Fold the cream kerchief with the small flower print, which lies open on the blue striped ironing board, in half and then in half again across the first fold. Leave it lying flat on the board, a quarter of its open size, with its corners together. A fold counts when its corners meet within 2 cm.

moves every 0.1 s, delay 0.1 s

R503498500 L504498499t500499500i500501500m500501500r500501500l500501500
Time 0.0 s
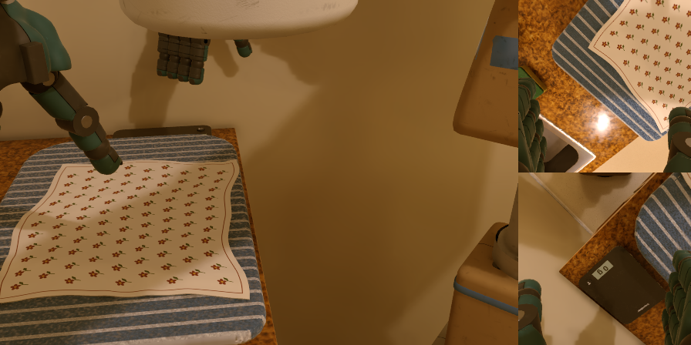C527 R478572521501600500437501422156t500404681i543593684m514593684r486593684l457593684e556527501 L443562372500600500562500578157t500597680i543407683m514407683r486407683l457407683e502497312

L504497499t500494500i500506500m500506500r500506500l500506500
L505497500t500488500i500512500m500512500r500512500l500512500
L506497500t500488500i500512500m500512500r500512500l500512500
Lt500489500i500511500m500511500r500511500l500511500
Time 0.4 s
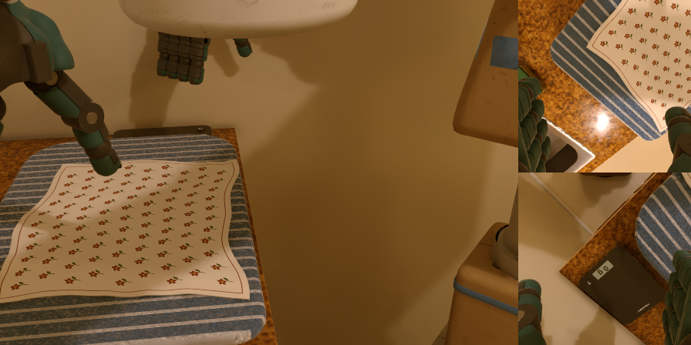C527 R478572521501600500437501422156t500404681i543593684m514593684r486593684l457593684e556526501 L443562372500600500562500578145t500588681i543417684m514417684r486417684l457417684e502496312

Lt500490499i500511500m500511500r500511500l500511500
Lt500490500i500511500m500511500r500511500l500511500
Lt500490500i500511500m500511500r500511500l500511500
Lt500490500i500511500m500511500r500511500l500511500
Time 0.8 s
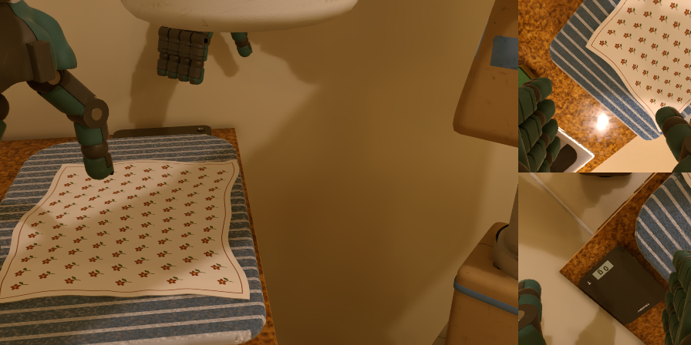C527 R478572521501600500437501422156t500404681i543593684m514593684r486593684l457593684e556526501 L443562372500600500562500578122t500577681i543429684m514429684r486429684l457429684e502496312

Lt500490500i500511500m500511500r500511500l500511500
L504496497t500490500i500511500m500511500r500511500l500511500
L505495497t500490500i500511500m500511500r500511500l500511500
L505496497t500490500i500511500m500511500r500511500l500511500
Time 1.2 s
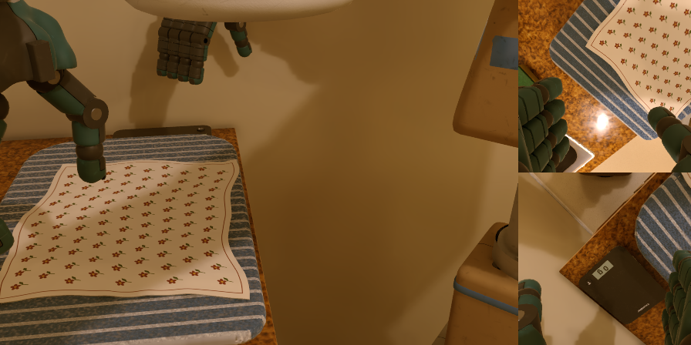C527 R478572521501600500437501422156t500404681i543593684m514593684r486593684l457593684e556526501 L444562372500600500562500578099t500567681i543442684m514442684r486442684l457442684e502494312

Lt500490500i500511500m500511500r500511500l500511500
Lt500490500i500512500m500512500r500512500l500512500
Lt500490500i500512500m500512500r500512500l500512500
Lt500489500i500512500m500512500r500512500l500512500
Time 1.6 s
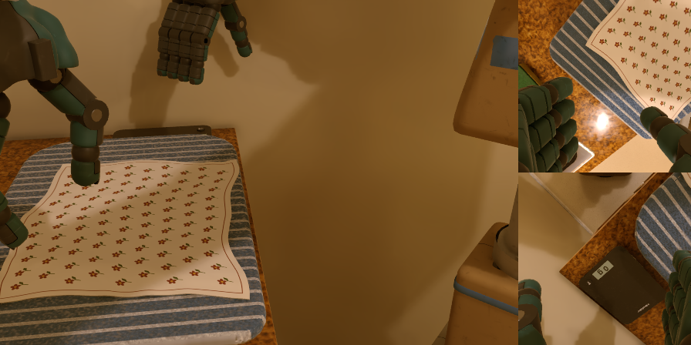C527 R478572521501600500437501422156t500404681i543593684m514593684r486593684l457593684e556526501 L444562372500600500562500578076t500557681i543455684m514455684r486455684l457455684e502493312

Lt500489500i500513500m500513500r500513500l500513500
Lt500489500i500513500m500513500r500513500l500513500
Lt500488499i500506499m500506499r500506499l500506499
R504497500 L503495498t500488500i500506500m500506500r500506500l500506500
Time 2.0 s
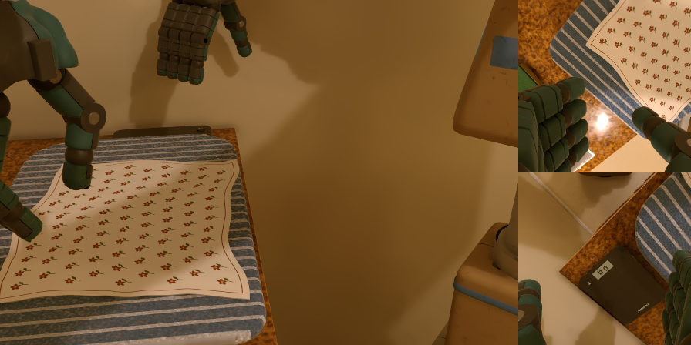C527 R478572521501600500437501422156t500404681i543593684m514593684r486593684l457593684e556526501 L444562372500600500562500578052t500546681i543469684m514469684r486469684l457469684e502493312

R503490500e497484500 L503489498t500487500e497506502
R503481499e497475500 L503481498t500488500e497498502
R503474499e496469500 L503474498t500494498i500503499m500503499r500503499l500503499e497492502
R504475499e496469500 L504473498t500498500i500501500m500501500r500501500l500501500e497491502
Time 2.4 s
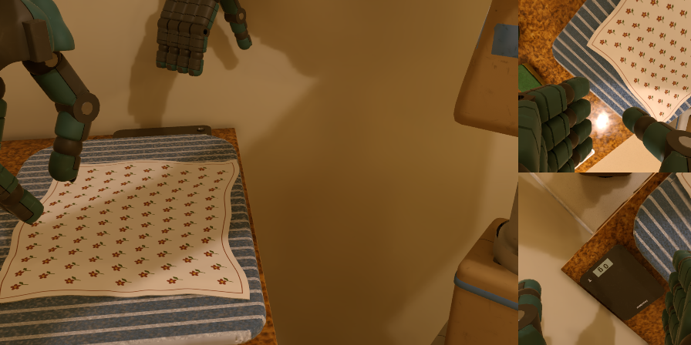C527 R478564521501600500437501422156t500404681i543593684m514593684r486593684l457593684e556521501 L444554372500600500562500578036t500534680i543473684m514473684r486473684l457473684e502486312

R503478500e496470500 L504476498t500498500i500501500m500501500r500501500l500501500e497494502
R502484500e497473500 L503483498t500491498i500504499m500504499r500504499l500504499e497501502
R502492500e497480499 L503492498t500498500i500500499m500500499r500500499l500500499
Lt500496499i500501499m500501499r500501499l500501499
